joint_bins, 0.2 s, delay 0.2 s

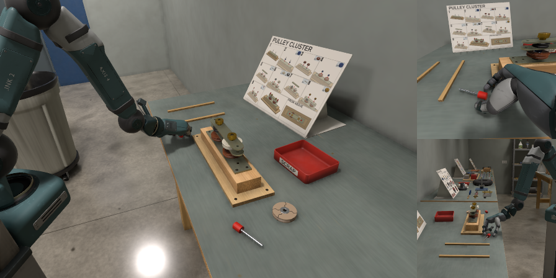R joints 37 29 133 -37 58, 505 -293 18, 69 12 -72, 17 -99 0, 21, tips 15 21 125, 15 72 125, 7 43 75. Torso joints 580. Base. Camera -323 -593 505, 84 20 -51, 19 -98 -7

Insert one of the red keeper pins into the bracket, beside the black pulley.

129 129 128 127 128 59 128 128 128 128 128 128 128 128 128 128 128 128 128
